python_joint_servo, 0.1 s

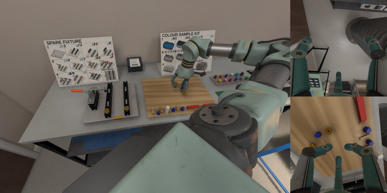R joints 57 100 -66 114 -117 96 77, 291 -536 91, 0 1 -100, 1 100 1, 37, tips 0 -27 146, 23 13 146, -23 13 147. L joints -3 127 24 125 -79 100 -79, 307 332 324, 0 0 -100, 0 -100 0, 142, tips 0 82 147, 71 -41 147, -71 -41 147. Torso joints 380. Base. Head -43 49. Camera 80 -54 552, 48 -45 -75, -68 -74 0
right.servo_j([0.997, 1.742, -1.146, 1.993, -2.042, 1.677, 1.337])
right.gripper.move(0.037)
right.move_thumb(0.000, -0.027, 0.146)
right.move_index(0.023, 0.013, 0.146)
right.move_middle(-0.023, 0.013, 0.147)
left.servo_j([-0.053, 2.225, 0.416, 2.174, -1.385, 1.741, -1.386])
left.gripper.move(0.142)
left.move_thumb(0.000, 0.082, 0.147)
left.move_index(0.071, -0.041, 0.147)
left.move_middle(-0.071, -0.041, 0.147)
torso.move(0.380)
base.move(0.000, 0.000, 0.000)
head.move(-0.744, 0.851)

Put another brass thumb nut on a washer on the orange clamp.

right.servo_j([0.972, 1.785, -1.207, 1.900, -1.995, 1.575, 1.150])
left.servo_j([-0.054, 2.225, 0.416, 2.174, -1.386, 1.740, -1.386])
